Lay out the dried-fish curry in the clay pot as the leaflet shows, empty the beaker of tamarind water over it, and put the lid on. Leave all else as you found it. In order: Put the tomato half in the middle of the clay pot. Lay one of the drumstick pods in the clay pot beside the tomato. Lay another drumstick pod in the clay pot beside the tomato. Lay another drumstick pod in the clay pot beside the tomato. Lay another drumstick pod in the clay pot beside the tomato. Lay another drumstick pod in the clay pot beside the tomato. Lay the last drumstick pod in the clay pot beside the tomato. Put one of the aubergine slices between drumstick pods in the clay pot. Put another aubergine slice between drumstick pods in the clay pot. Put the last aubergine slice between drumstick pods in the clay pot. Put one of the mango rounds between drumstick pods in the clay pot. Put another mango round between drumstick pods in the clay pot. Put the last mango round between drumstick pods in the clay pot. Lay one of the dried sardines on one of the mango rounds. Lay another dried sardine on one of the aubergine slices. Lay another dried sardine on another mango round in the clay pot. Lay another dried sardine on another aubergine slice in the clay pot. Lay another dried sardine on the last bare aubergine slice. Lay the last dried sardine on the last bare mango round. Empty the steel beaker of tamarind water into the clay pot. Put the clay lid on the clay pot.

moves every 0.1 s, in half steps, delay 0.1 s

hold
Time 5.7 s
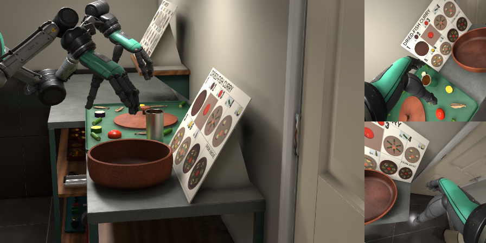C515 R457584583499600500597501474096t515488623i521606624m504606625r487607622l472604602e378570535 L459584689500600500403500526096t515512623i521394624m504394625r487393622l472396602e389601720

E508501
E526503
E544505
E547505
hold
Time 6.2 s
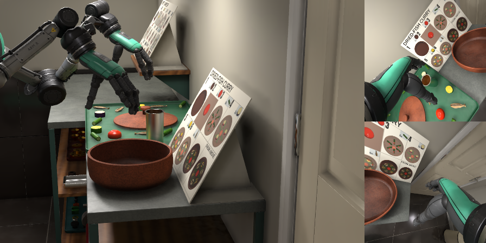C515 R457584583499600500597501474096t515488623i521606624m504606625r487607622l472604602e378570535 L459584689500600500403500526096t515512623i521394624m504394625r487393622l472396602e389601720

hold
hold
hold
hold
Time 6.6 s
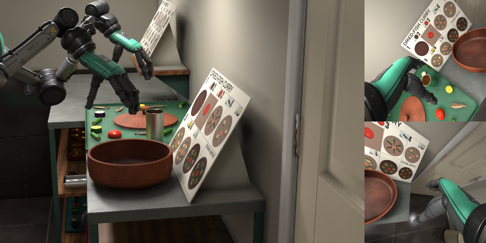C515 R457584583499600500597501474096t515488623i521606624m504606625r487607622l472604602e378570535 L459584689500600500403500526096t515512623i521394624m504394625r487393622l472396602e389601720

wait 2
R482500485
R463500466
R438500444
R422498429
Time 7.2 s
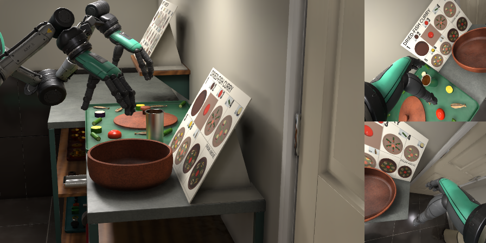C515 R454584581499600500597501474096t515488623i521606624m504606625r487607622l472604602e376572531 L459584689500600500403500526096t515512623i521394624m504394625r487393622l472396602e389601720

R409498417
R402500412 L498498500
R397500407e393504417
R395500407
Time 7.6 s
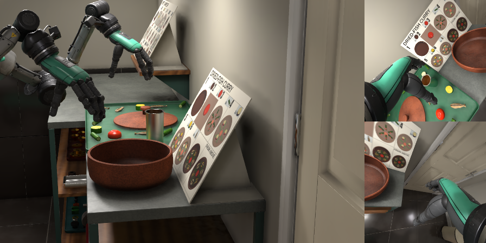C515 R437584565500600500597500474096t515488623i521606624m504606625r487607622l472604602e361576516 L459584689500600500403500526096t515512623i521394624m504394625r487393622l472396602e389601720

R397498407
R399500410500500502500
R402500410
R404500414
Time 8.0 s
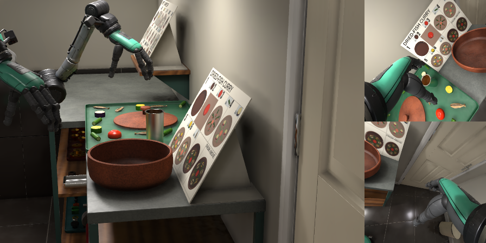C515 R416584546500600500597500474096t515488623i521606624m504606625r487607622l472604602e335574502 L459584689500600500403500526096t515512623i521394624m504394625r487393622l472396602e389601720

R411498420
R416498426500500500500e316368526
R418498429e329374557
R418498427
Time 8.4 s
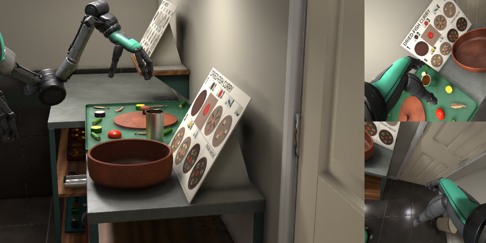C515 R398584530500600500597500474096t515488623i521606624m504606625r487607622l472604602e299554500 L459584688500600500403500526096t515512623i521394624m504394625r487393622l472396602e389601720

R420498427
R424498428
R434500439
R448500454
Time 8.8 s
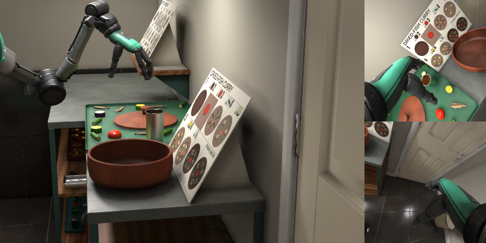C515 R382584516500600500597500474096t515488623i521606624m504606625r487607622l472604602e273540515 L459584689500600500403500526096t515512623i521394624m504394625r487393622l472396602e389601720

R470500473
hold
R498500498
hold
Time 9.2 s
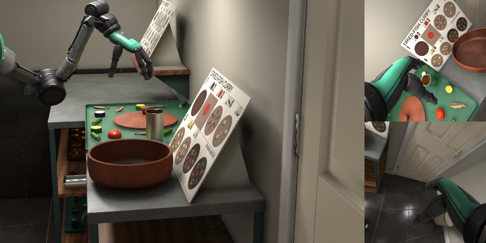C515 R374584509500600501596500474096t515488623i521606624m504606625r487607622l472604602e266540521 L459584689500600500403500526096t515512623i521394624m504394625r487393622l472396602e389601720

hold
B502502502
B508510508
B517522516
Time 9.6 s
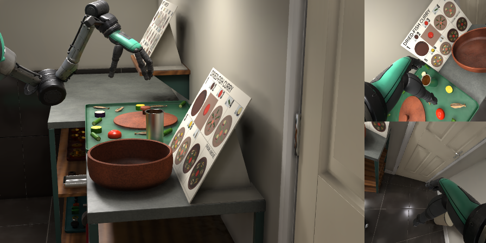C515 R375584509500600500597500474096t515488623i521606624m504606625r487607622l472604602e267540521 L459584689501600500403500526096t515512623i521394624m504394625r487393622l472396602e389601720

B526534524
B532543531
B536548535
B537549536
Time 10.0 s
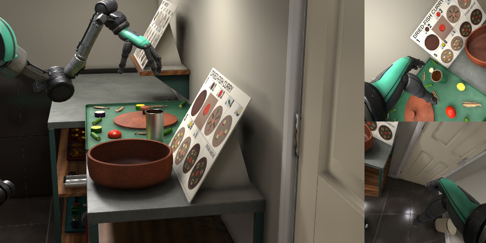C515 R394584522500600501598500480096t515488623i521606624m504606625r487607622l472604602e285540528 L467584707501600500402501519096t515512623i521394624m504394625r487393622l472396602e395601734

B534546533
B529539528
B521528521
B512515512
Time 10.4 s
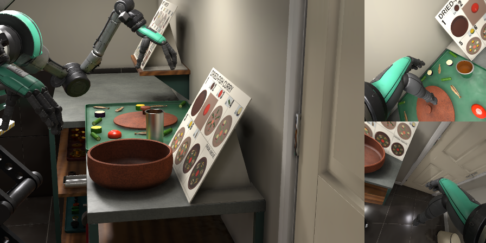C515 R424584547500600500599500490096t515488623i521606624m504606625r487607622l472604602e317540541 L478584738500600500400500510096t515512623i521394624m504394625r487393622l472396602e404601758

hold
hold
hold
hold
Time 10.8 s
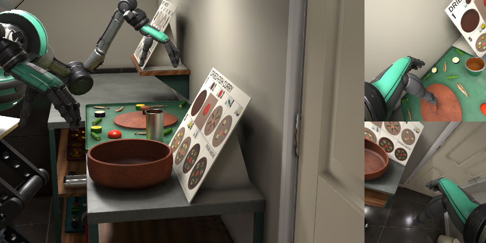C515 R426584549500600500600500491096t515488623i521606624m504606625r487607622l472604602e318539542 L478583740501600500400501508096t515512623i521394624m504394625r487393622l472396602e404601760

hold
hold
hold
hold
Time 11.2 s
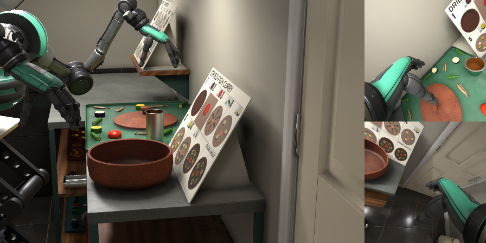C515 R427584550500600500600500491096t515488623i521606624m504606625r487607622l472604602e318540542 L479584741500600500400500508096t515512623i521394624m504394625r487393622l472396602e404601760

hold
hold
hold
Li499500500m500508500r500503501
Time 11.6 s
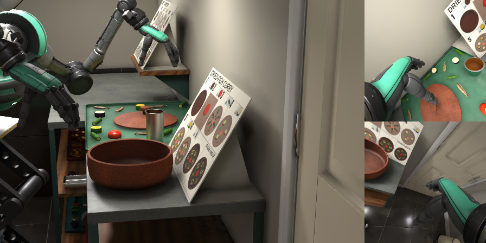C515 R427584549500600500600500491096t515488623i521606624m504606625r487607622l472604602e318540542 L478584741500600500400500508096t515512623i521394624m504394625r487393622l472396602e404601760

Li497500500m500530494r500525500l501510505
Li495500500m501553474r501555484l504540505
Li495500500m502551454r502558458l507562483
Lm502529458r502537446l506551456
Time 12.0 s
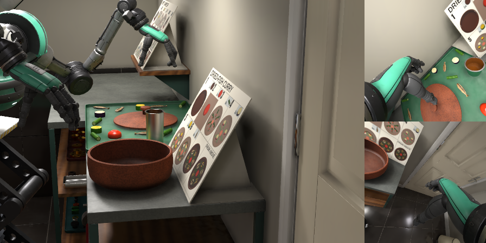C515 R427584549500600500600500491096t515488623i521606624m504606625r487607622l472604602e318540542 L478584741500600500400500508086t515512623i518395624m504427617r488423620l473411609e404601760

Lm501509476r501512463l503523457
Lm500501492r501501485l500502474
Ll500500494
Lm500500499r500500498l501500498
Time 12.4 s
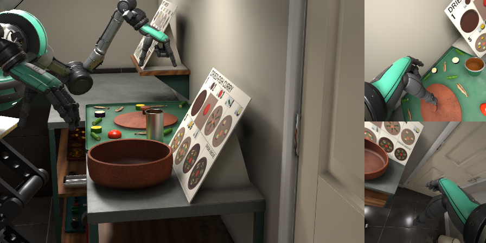C515 R427584549500600500600500491096t515488623i521606624m504606625r487607622l472604602e318540542 L478584741500600500400500508072t515512623i515395624m506456575r490460567l478461562e404601760

Lr500500499l501500498
hold
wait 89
L483518494500506500500t500496501i500510502e471504516
L467542486500516500500t500490502i500516502e438508532
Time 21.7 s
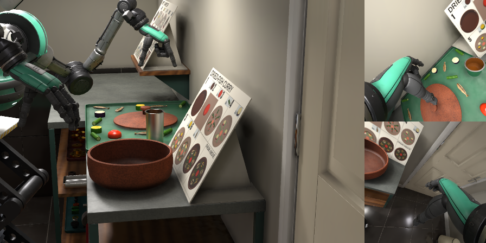C515 R427584549500600500600500491096t515488623i521606624m504606625r487607622l472604602e318540542 L478584741501600500400500509072t515512623i515395624m506456575r490460566l479461560e404601760

L444570477500530500500t500489501i500516501e404514541
L429586467497544501500t500487500i500511500e394534521
L416600461497554501500t500490500i500504500
L414606460497560501500t500499500
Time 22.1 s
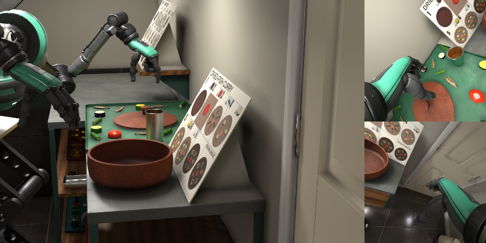C515 R427584550500600500600500491096t515488623i521606624m504606625r487607622l472604602e318540542 L466598735500600500405500532048t515498625i515414625m506456575r490460566l479461560e388604766

L416606461500560500500t500492500i501511499m500500498r500500499l500499499
L422596463500552500500t500499500i500501500m501500500r499500500
L436578470499538502500t500497500i500499500m500500501r499500500
L454556480499524502500t500499500m500500501r500500501l500500501
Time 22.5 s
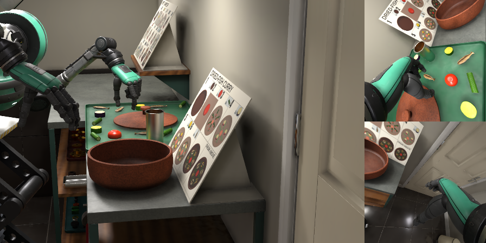C515 R427584549500600500600500491096t515488623i521606624m504606625r487607622l472604602e318540542 L450619728501600500424501565040t515493625i515418625m506456574r490460566l479461559e367616758

L476530490499512502500
hold
hold
L500500500
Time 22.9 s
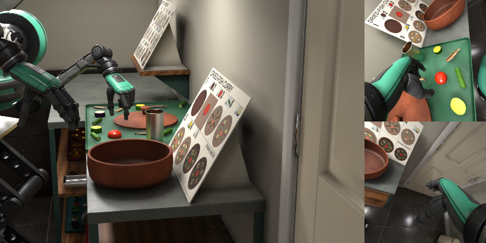C515 R427584549500600500600500491096t515488623i521606624m504606625r487607622l472604602e318539542 L446625726500600500429500571040t515491625i515416625m506456575r490460567l479461560e359618755

hold
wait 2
L495514490
L488530479
L484544473
